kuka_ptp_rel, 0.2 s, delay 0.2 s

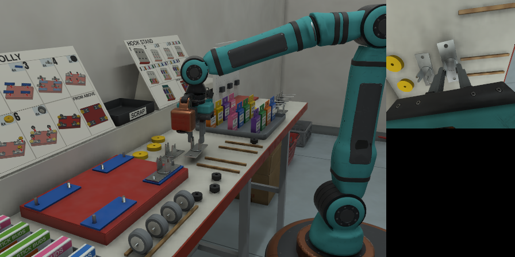R joints -24 -9 117 0 73 -71, 506 199 66, -1 0 -100, -100 -9 1, 29. Base. Camera 38 1196 447, 41 -86 -30, -90 -43 -2

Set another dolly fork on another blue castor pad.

PTP_REL {A1 -0.59, A2 0.19, A3 -0.96, A4 0.01, A5 0.77, A6 0.59}
GRIP(16.9)
